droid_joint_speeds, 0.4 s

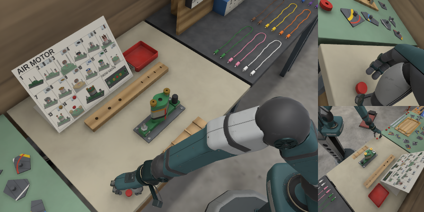R joints 8 32 116 -6 0, 608 -59 38, 2 0 -100, 99 -13 2, 43, tips 15 18 124, 21 76 125, 4 76 125. Torso joints 630. Base. Camera 514 238 964, -2 -58 -82, -100 3 0

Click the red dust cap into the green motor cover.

[0.01, 0.12, -0.02, -0.11, -0.01, 0.55, 0.000, 0.000, 0.000, 0.000, 0.000, 0.000, 0.000, 0.000, 0.000, 0.000, 0.000, 0.000, 0.000]
